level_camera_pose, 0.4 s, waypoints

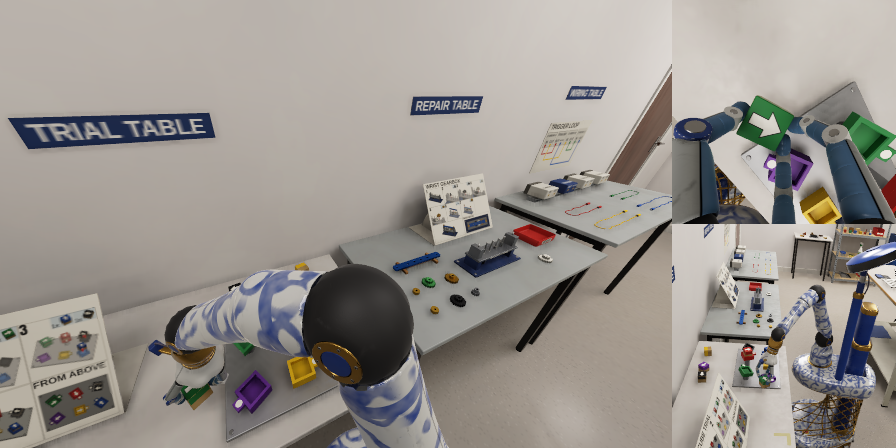R -309 579 275, -27 95 15, 60 5 80, 36, tips 0 -51 148, 11 6 146, -12 6 146. Base. Camera 678, 0 50 87, 100 0 0
R423645319473595515560505580036t500500500i500500500m500500500 B500500500

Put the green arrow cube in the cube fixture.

R437635343467590529559495581021t500505500i499497499m501497499
